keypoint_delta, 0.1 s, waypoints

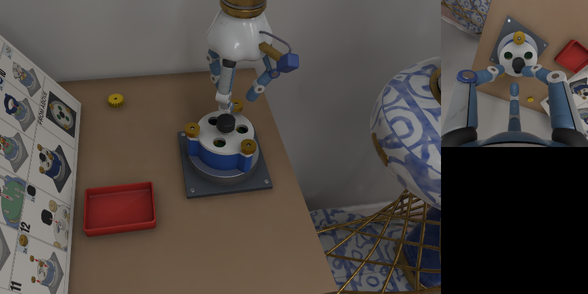R 41 410 466, 0 100 0, -98 0 -17, 33, tips 0 -28 146, 20 11 144, -20 11 144. Base. Camera 565, 4 75 66, 100 -5 0

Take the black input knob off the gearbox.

R493528498514500504489501499t500498501i508504502m492504502 B500500500
